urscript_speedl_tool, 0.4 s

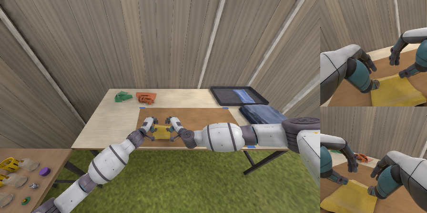R 60 682 530, -41 81 42, -2 -47 88, 29, tips 22 33 154, 30 83 155, 6 83 154. L -35 683 529, 41 81 42, 0 46 -89, 29, tips 22 -33 153, 30 -82 155, 6 -83 155. Base. Head 0 42. Camera 1550, 0 67 74, 100 0 0

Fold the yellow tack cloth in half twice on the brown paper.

speedl(in_tool([0.002, -0.005, 0.002, 0.00, 0.00, 0.05]), a=5) # right
rq_move(192) # right
set_thumb([0.000, 0.000, 0.000]) # right
set_index([0.000, 0.000, 0.000]) # right
set_middle([0.000, 0.000, 0.000]) # right
speedl(in_tool([0.000, 0.003, 0.000, 0.01, 0.00, 0.01]), a=5) # left
rq_move(191) # left
set_thumb([0.000, 0.000, 0.000]) # left
set_index([0.000, 0.000, 0.000]) # left
set_middle([0.000, 0.000, 0.000]) # left
set_base([0.000, 0.000, 0.000])
set_head([0.00, 0.00])
